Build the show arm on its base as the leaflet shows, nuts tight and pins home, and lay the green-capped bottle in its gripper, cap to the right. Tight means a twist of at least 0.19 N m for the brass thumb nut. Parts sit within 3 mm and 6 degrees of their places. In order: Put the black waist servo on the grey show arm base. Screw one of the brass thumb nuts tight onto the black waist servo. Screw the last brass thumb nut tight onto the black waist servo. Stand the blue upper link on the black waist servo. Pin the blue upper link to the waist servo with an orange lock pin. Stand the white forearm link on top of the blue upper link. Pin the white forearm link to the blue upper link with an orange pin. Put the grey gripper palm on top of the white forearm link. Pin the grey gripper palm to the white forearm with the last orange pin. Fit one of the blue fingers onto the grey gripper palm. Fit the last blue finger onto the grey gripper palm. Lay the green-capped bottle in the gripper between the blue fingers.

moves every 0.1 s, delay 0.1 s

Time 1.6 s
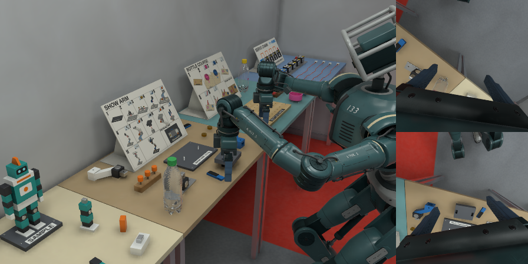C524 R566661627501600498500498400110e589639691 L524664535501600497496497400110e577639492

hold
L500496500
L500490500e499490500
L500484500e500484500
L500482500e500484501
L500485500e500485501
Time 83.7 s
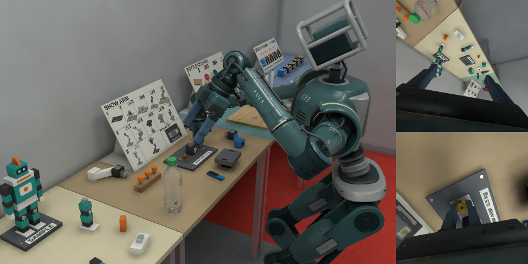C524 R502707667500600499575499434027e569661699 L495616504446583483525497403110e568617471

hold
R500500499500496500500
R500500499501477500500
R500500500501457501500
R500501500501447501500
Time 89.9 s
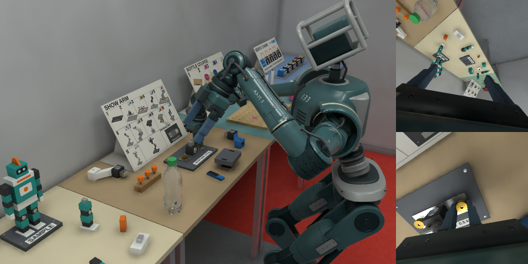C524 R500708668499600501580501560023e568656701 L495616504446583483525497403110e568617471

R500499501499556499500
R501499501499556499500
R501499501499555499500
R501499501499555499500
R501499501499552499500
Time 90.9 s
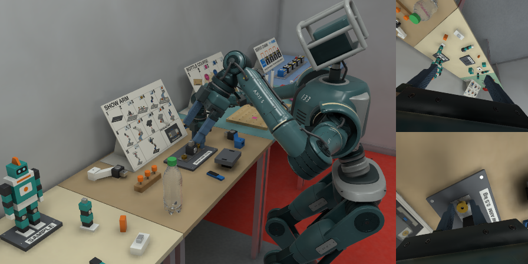C524 R502707667500600499575499433036e569660699 L495616504446583483525497403110e568617471

R501500499500496500500
R501501499500477500500
R500501500500457501500
R499501501501447501500
R500500500501445501500
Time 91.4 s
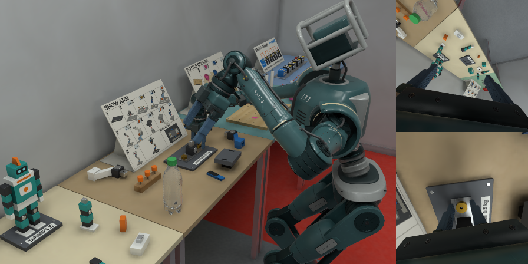C524 R502708668500600499595500470036e569659700 L495616504446583483525497403110e568617471

R500500500501445501500
R500500500501444501500
R500500500501445501500
R500499500501445501500
R500500500501445501500
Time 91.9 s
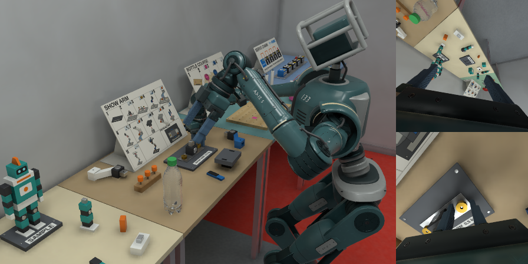C524 R500708668498600500576501565036e569656701 L495616504446583483525497403110e568617471

R500499500501445501500
R500500500501444501500
R500500500501444501500
R500500500501445501500
R500500500501444501500
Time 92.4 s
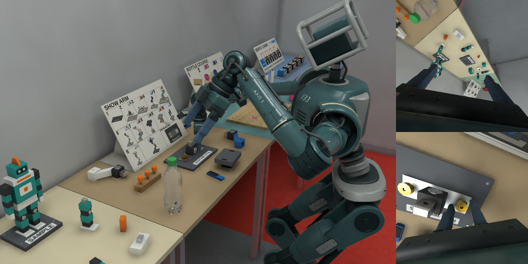C524 R499708666496600500475499597036e568652702 L495616504446583483525497403110e568617471

R500500500501444501500
R500500500501445501500
R500500500501444501500
R500500500501444501500
R500500500501445500500
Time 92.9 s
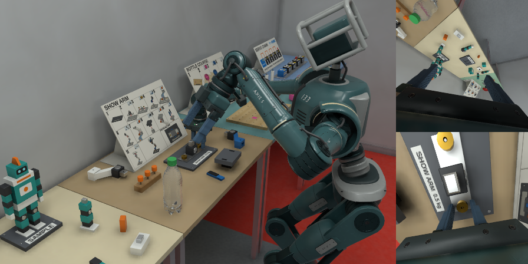C524 R499708665496600498408497538036e568650702 L495616504446583483525497403110e568617471

R500500500501445500500
R500500500501445501500
R500500500500445501500
R500500500501444501500
R500500500501444501500
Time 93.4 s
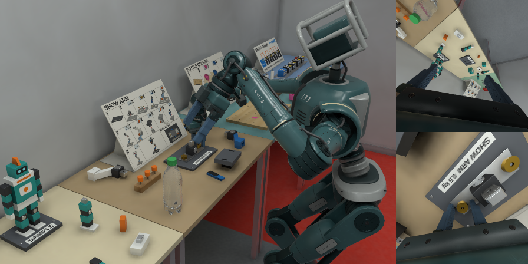C524 R501708665498600496419496442036e568648703 L495616504446583483525497403110e568617471

R500500500501445501500
R499499501501445501500
R500500500501444501500
R500500500501448501500
R500500500501465500500
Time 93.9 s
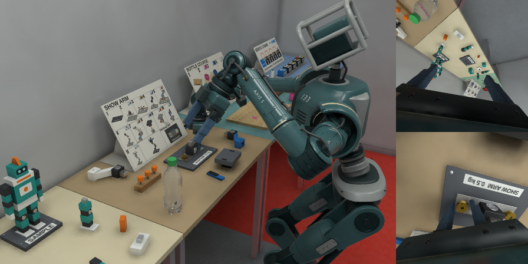C524 R502708666500600497507497400036e567647703 L495616504446583483525497403110e568617471

R500500500501482500464
R500500500500494500500
hold
hold
R500500500
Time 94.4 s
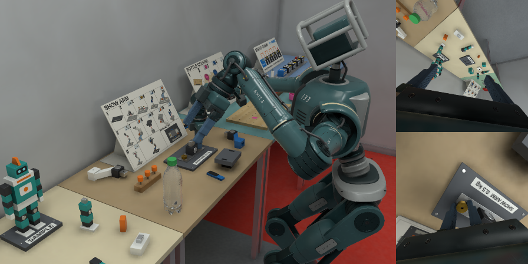C524 R502708666500600497532497405025e567646703 L495616504446583483525497403110e568617471

hold
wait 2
R500500500500522500500
R500500500499545499500
R500500500499555499500
R500500500499555499500
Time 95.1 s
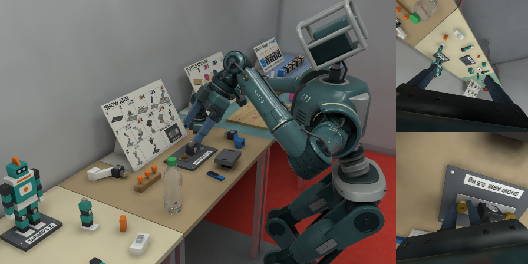C524 R502708665499600497490497401025e567647703 L495616504446583483525497403110e568617471

R500500500498556499500
R500500500498555499500
R500500500498555499500
R500500501499556500500
R500500501499556500500
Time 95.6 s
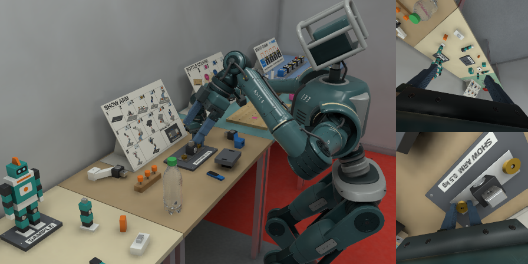C524 R501708664498600496410497456024e567648702 L495616504446583483525497403110e568617471

R501500501499555499500
R501500501499556499500
R501500501499556499500
R501500501499556499500
R501500501499555499500
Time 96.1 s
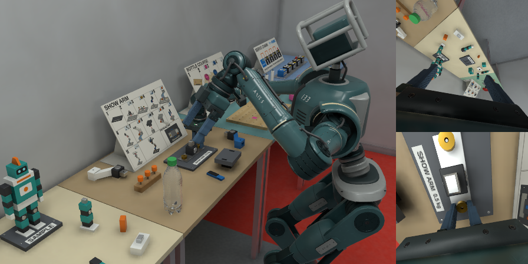C524 R499708665496600498416498554024e568651702 L495616504446583483525497403110e568617471

R501500500499555499500
R500500500499555499500
R500500500499556498500
R500500500498556498500
R500500500498556499500
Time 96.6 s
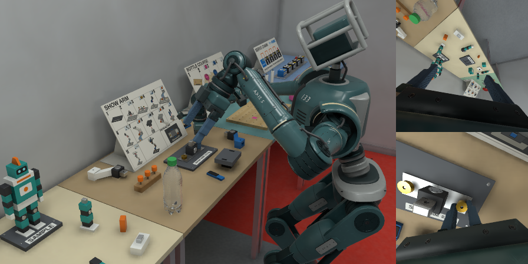C524 R499708667497600500502500600023e568653702 L495616504446583483525497403110e568617471

R500500500499555499500
R500500500498556499500
R500500501498556499500
R500499501498556499500
R500499501499555499500
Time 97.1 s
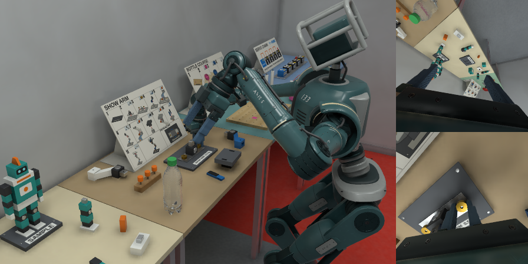C524 R500708668499600500591501542023e569657700 L495617504446583483525497403110e568617471

R500499501499556499500
R501499501499555499500
R501499501499556499500
R501499501499553499500
R501499501499536499500
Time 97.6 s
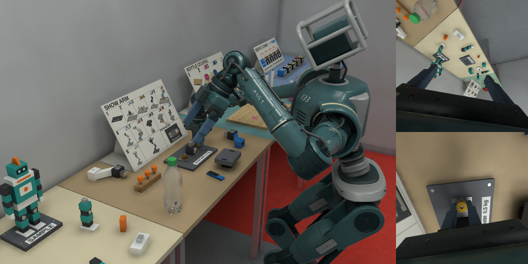C524 R501708667500600499589500454023e569659699 L495617504446583483525497403110e568617471

R501499501499517499514
R502499501500506499513
hold
R500500499
R499500499500496500500
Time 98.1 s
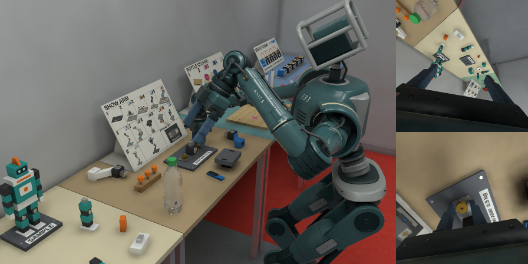C524 R502708667500600499574499433036e569660699 L495616504446583483525497403110e568617471

R500501499500477500500
R500501500500457500500
R500500500501446501500
R500500500501445501500
R500500500501445501500
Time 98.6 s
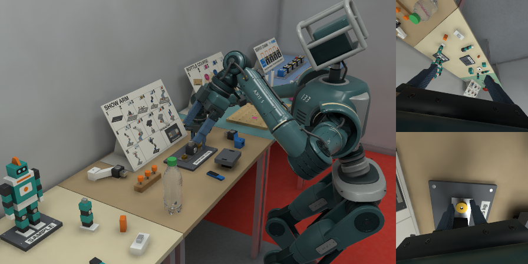C524 R501708668500600500599500489036e569659700 L495616504446583483525497403110e568617471

R500500500501444501500
R500499500501444501500
R500499500501444501500
R500501500501444501500
R500500500501445501500
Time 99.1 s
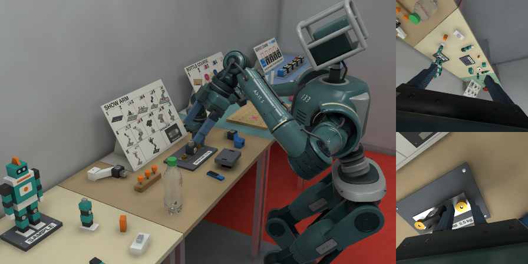C524 R500708667498600501561501580036e568655701 L495616504446583483525497403110e568617471

R500500501501445501500
R500500500500445501500
R500500500500444501500
R500500500501444501500
R500500500501444501500
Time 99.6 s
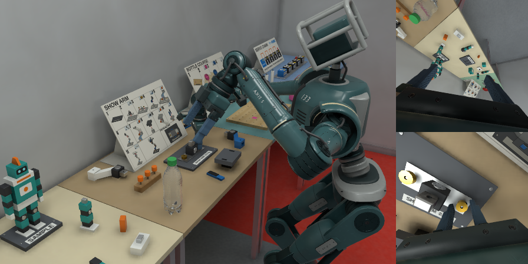C524 R499708666496600499464500593036e568652702 L495616504446583483525497403110e568617471

R500500500501445501500
R500500500501445501500
R500500500501444501500
R500500500501445501500
R500499500501445501500
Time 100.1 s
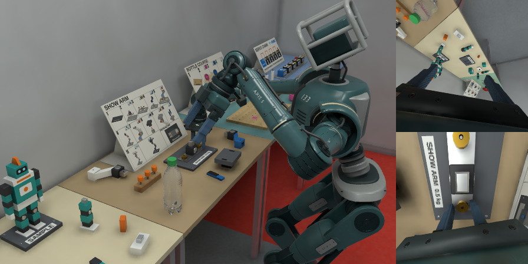C524 R500708665497600497402497518036e568650702 L495616504446583483525497403110e568617471

R500499500501445501500
R500500500501444501500
R500501500501445501500
R500500500501444501500
R500500501501445501500
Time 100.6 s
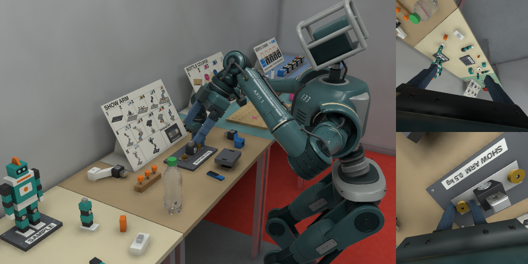C524 R501708665498600496433496426036e568648703 L495616504446583483525497403110e568617471

R500500501501445501500
R500500500501445501500
R500500499501447500500
R500500500501464500500
R500500500501482500464
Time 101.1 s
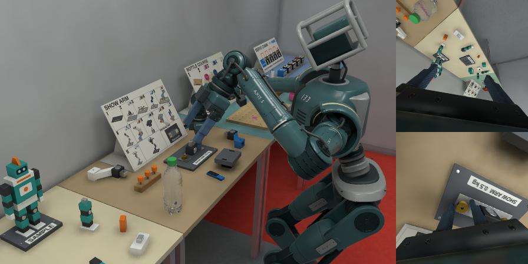C524 R502708666500600497523497403036e567646703 L495616504446583483525497403110e568617471

R500500500500494500500
hold
hold
hold
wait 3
R500500500500522500500
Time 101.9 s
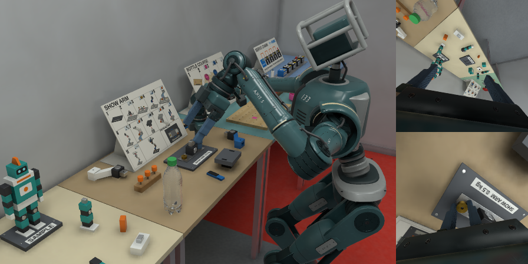C524 R502708666501600497532497405025e567646703 L495616504446583483525497403110e568617471

R500500500499544500500
R499500500499554499500
R499500500499554499500
R500500500498555499500
R500500500498555500500
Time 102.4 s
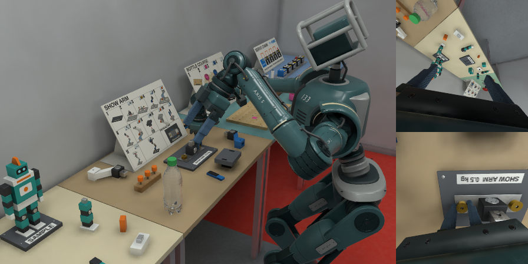C524 R502708665500600497463497407025e567647702 L495616504446583483525497403110e568617471

R500500501499555500500
R500500501499555499500
R500500501498554499500
R500500501499554499500
R500500501499554499500
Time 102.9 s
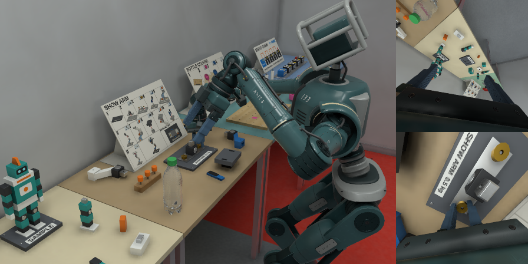C524 R500708664497600496400497491024e567650702 L495616504446583483525497403110e568617471

R501499501499554499500
R501499501500554499500
R501499501500555499500
R501499500499555499500
R500500500499554499500
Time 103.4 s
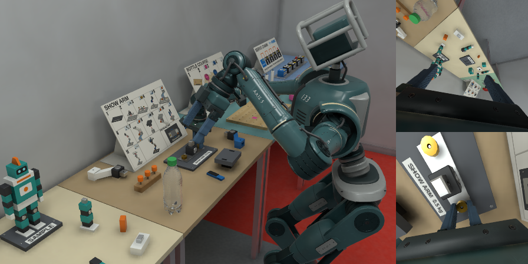C524 R499708666496600499431498572024e568651702 L495616504446583483525497403110e567617471

R500499500498554499500
R500499500498554499500
R500499500498554499500
R500499500498555499500
R500499500498555499500
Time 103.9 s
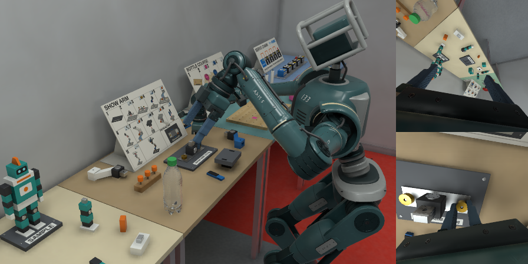C524 R499708667497600501523500597023e568654701 L495616504446583483525497403110e568617471

R500499500498554499500
R500499500498554499500
R500499500498555499500
R500499501499555499500
R501499501499554499500
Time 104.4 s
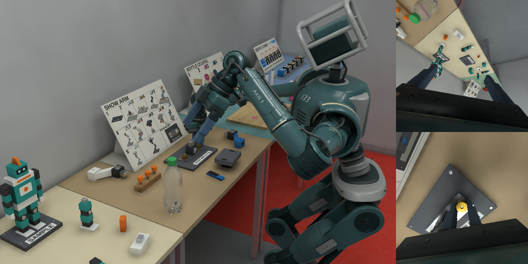C524 R500708668499600500594501533023e569657700 L495616504446583483525497403110e568617471

R501499501499554499500
R501499501499551499500
R501499501499536499500
R501499500500518499500
R501499500500507499500
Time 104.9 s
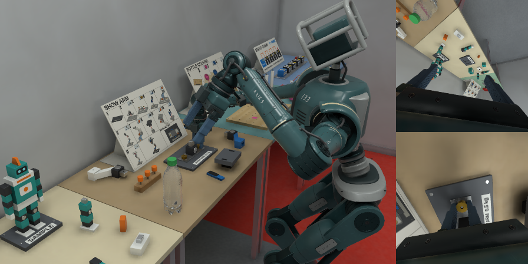C524 R502708667500600499586499449023e569660699 L495616504446583483525497403110e568617471

hold
hold
R501499500500501500514
R501499500500501500513
hold
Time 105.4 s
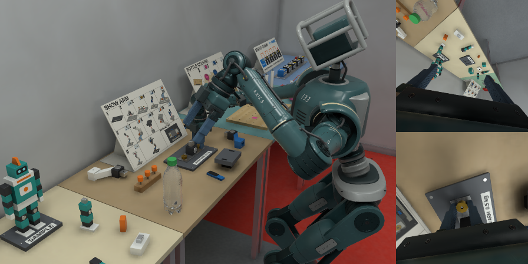C524 R502708667500600499583499444031e569660699 L495616504446583483525497403110e568617471

R500501500
R500501500500490500500
R500500500500473500500
R500500500501460501500
R500500500501455501500
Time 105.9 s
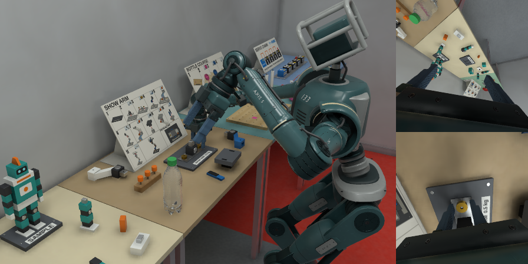C524 R502708668500600499594499466036e569659699 L495616504446583483525497403110e568617471

R500500500501455501500
R500500500501455501500
R500500500500463500500
R500499500500478500500
R500500500500491500500
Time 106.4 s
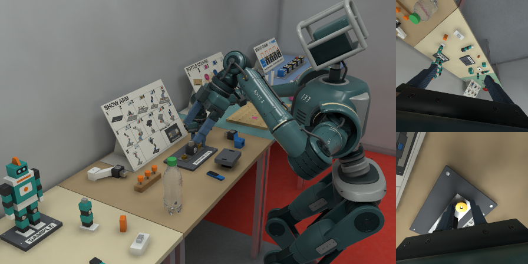C524 R500708668499600500592500539036e569657701 L495616504446583483525497403110e568617471

R500500500
hold
hold
R500500500500500500464
hold
hold
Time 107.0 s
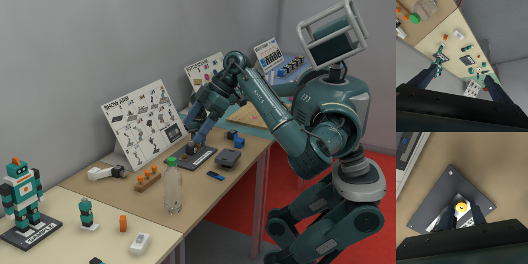C524 R500708668499600500590500543032e569656701 L495616504446583483525497403110e568617471

hold
hold
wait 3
R501500500500523500500
R501500500500542500500
R501500501499535499500
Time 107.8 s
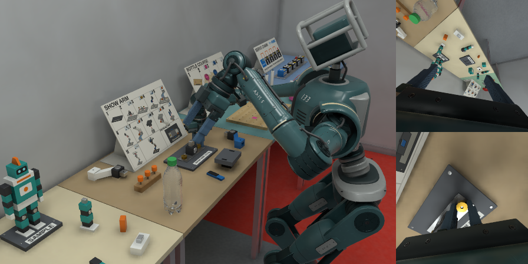C524 R500708668499600500595501532024e569657700 L495616504446583483525497403110e568617471

R500500501499519499500
R501500501500509500500
hold
R501500501
hold
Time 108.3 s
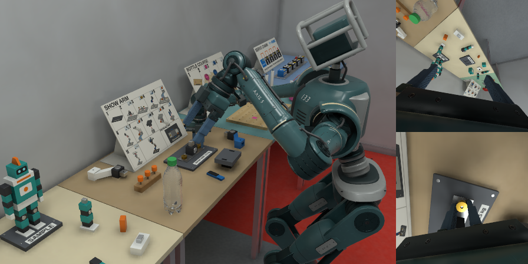C524 R501708668499600500600501500024e569658700 L495616504446583483525497403110e568617471

hold
R501500501500518499500
R501500501500531499500
R501500501500525499500
hold
hold
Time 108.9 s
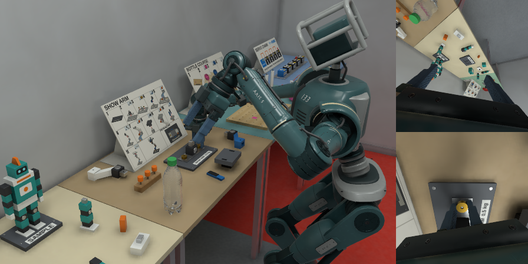C524 R501708668500600500596500472025e569659700 L495616504446583483525497403110e568617471

hold
hold
R500500499500501500514
R500500499500501500513
hold
hold
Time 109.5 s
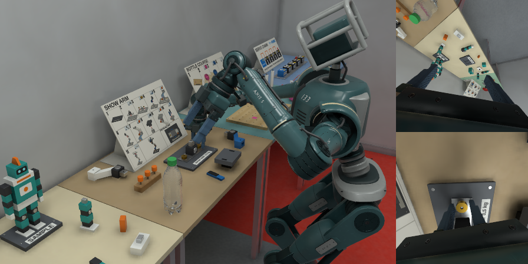C524 R502708668500600500595500470037e569659700 L495616504446583483525497403110e568617471

R500494500
R500484500
R502477503498497499532
R506477508497493497500
R511484515495487495500
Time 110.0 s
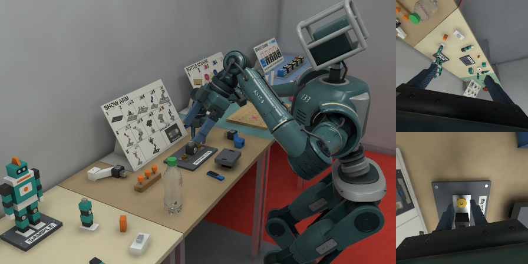C524 R502701668501600498596498473038e569657700 L495616504446583483525497403110e568617471

R517496520492481492500
R521505525490476490500
R523509528489474490500
R522508528487474491500
R522505528486475491500e506493508
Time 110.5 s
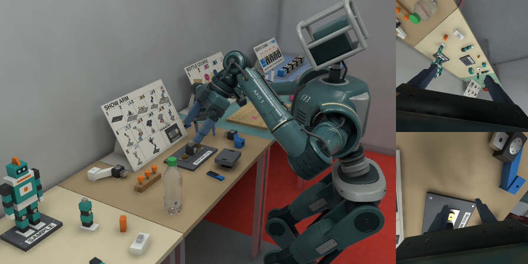C524 R511701681520597486598482513065e573654706 L495616504446583483525497403110e568617471

R522502529485475492500e503488508
R521500528484475493500e501484507
R520498527483476494500e498483504
R520495527482477494500e496483501
R521494527481478495500e493487499
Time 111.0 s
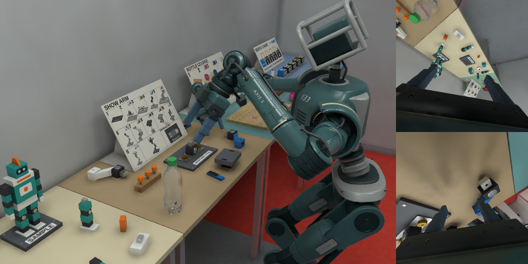C524 R522702695542586472578481559070e575648709 L495616504446583483525497403110e568617471

R521495525480479496500e492489497
R521498520482481496500e493489496
R522504513486485497500e499493500
R520509506491490498500e504499504
R516511499
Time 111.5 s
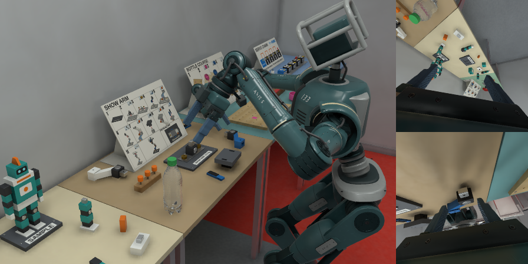C524 R533702705558573464554499584070e572643709 L495616504446583483525497403110e568617471

R510509496499499500500
R505505497
R501502499
R500501500
hold
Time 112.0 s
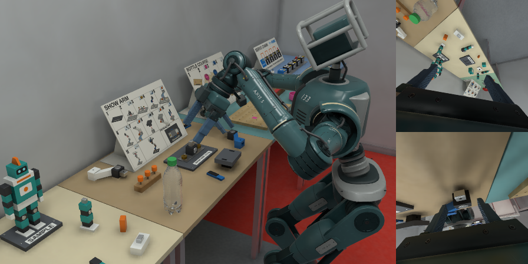C524 R536705704559572463552501585070e575643711 L495616504446583483525497403110e568617471

hold
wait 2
R506506496
R511513493
R512515493
R510512494
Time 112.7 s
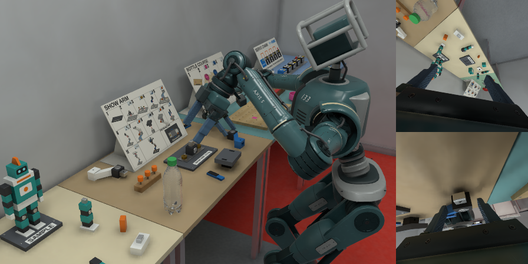C524 R539709703559572464552501585070e578644713 L495616504446583483525497403110e568617471

R506508496
R503504498
hold
hold
R500500500500500500460
